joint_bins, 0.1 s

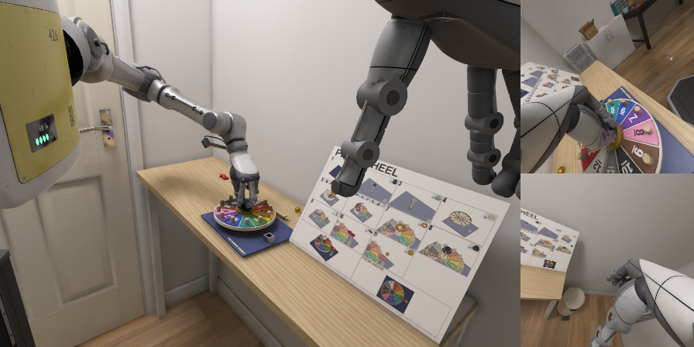R joints 46 83 -12 118 -101 91 -138, 513 -333 439, 0 0 -100, 100 0 0, 104, tips 9 -10 133, 25 112 135, 7 113 135, -11 113 131. L joints 13 74 -37 124 81 -45 -30, 460 323 80, 0 0 -100, -38 93 0, 11, tips 17 -38 133, 26 -56 136, 7 -75 135, -11 -44 69. Torso joints 824. Base. Camera 359 -524 519, 17 91 -38, 99 -16 5

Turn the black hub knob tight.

128 128 128 128 128 128 128 255 128 128 128 128 128 128 128 128 128 128 128 128 137 125 126 120 147 112 96 0 128 128 128 128 128 128 127 129 127 128 128 127 128 128 128 128
